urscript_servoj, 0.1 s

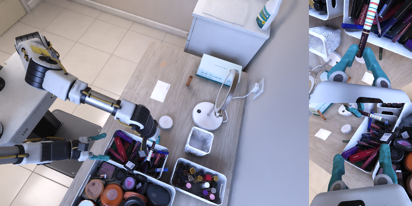R joints 54 33 62 136 152 26 -16, 484 -56 943, 72 52 -46, 60 -80 1, 72. L joints -40 62 -51 62 -136 -54 -97, 645 49 915, 34 4 -94, -94 6 -34, 9. Torso joints 598. Camera 675 -181 1640, -11 47 -88, 93 36 7
servoj([0.9447, 0.5779, 1.0736, 2.3771, 2.6460, 0.4493, -0.2871]) # right
rq_move(0) # right
servoj([-0.7014, 1.0744, -0.8882, 1.0818, -2.3691, -0.9449, -1.7010]) # left
rq_move(223) # left
set_torso([0.598])

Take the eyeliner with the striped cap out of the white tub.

servoj([0.8250, 0.4548, 1.0236, 2.3922, 2.6671, 0.4544, -0.3166]) # right
rq_move(43) # right
servoj([-0.7239, 0.9924, -0.8795, 1.2224, -2.3640, -0.9459, -1.7637]) # left
rq_move(255) # left
